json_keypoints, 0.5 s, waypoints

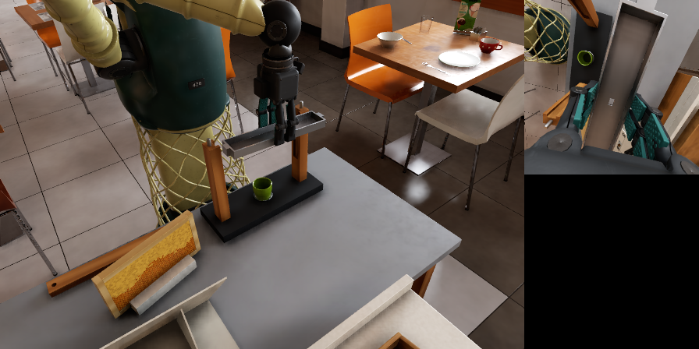R 736 -16 341, 1 -6 -100, 100 2 1, 54. Base. Camera 1356 -397 810, -68 37 -64, 51 86 -5
{"arm": {"points": [735.0, -8.8, 460.5, 699.2, -16.5, 340.5, 772.8, -14.8, 341.0]}, "base": [0.0, 0.0, 0.000]}

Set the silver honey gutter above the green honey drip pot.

{"arm": {"points": [625.0, 12.8, 465.4, 598.3, 2.5, 345.8, 652.5, 5.5, 345.7]}, "base": [0.6, 0.0, 0.000]}
